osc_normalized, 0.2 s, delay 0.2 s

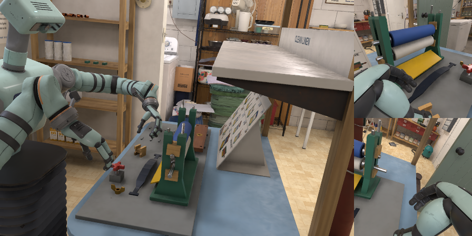R 472 -240 165, 12 33 -94, 93 -36 0, 48, tips 13 9 105, 17 69 105, 3 69 105. L 487 158 98, -27 -62 -74, -91 42 -2, 46, tips 13 -10 105, 17 -69 105, 3 -69 105. Base. Camera 745 -881 504, -13 94 -30, 98 16 8

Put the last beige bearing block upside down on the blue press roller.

[0.002, 0.000, -0.001, 0.000, 0.000, 0.000, -0.20, 0.000, 0.000, 0.000, 0.000, 0.000, 0.000, 0.000, 0.000, 0.000, 0.000, -0.003, -0.004, -0.003, 0.010, -0.002, -0.16, 0.000, 0.000, 0.000, 0.000, 0.000, 0.000, 0.000, 0.000, 0.000, 0.000, 0.000, 0.000]
